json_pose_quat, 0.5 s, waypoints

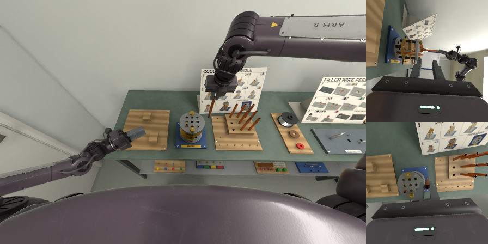R 529 -143 1163, 24 -1 -97, -2 -100 0, 13. L 415 197 1051, 48 -88 0, 0 0 100, 28. Base. Head 0 56. Camera 126 1 1562, 56 0 -83, 0 -100 0
{"right": {"position": [0.529, -0.143, 1.163], "rotation": [0.002, 0.992, -0.009, 0.123], "gripper": 0.013}, "left": {"position": [0.415, 0.197, 1.051], "rotation": [0.686, 0.683, 0.177, 0.176], "gripper": 0.028}, "base": [0.000, 0.000, 0.000], "head": [-0.002, 0.978]}

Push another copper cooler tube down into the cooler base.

{"right": {"position": [0.502, -0.021, 1.177], "rotation": [0.001, 0.992, -0.009, 0.122], "gripper": 0.008}, "left": {"position": [0.415, 0.198, 1.051], "rotation": [0.686, 0.684, 0.177, 0.176]}}
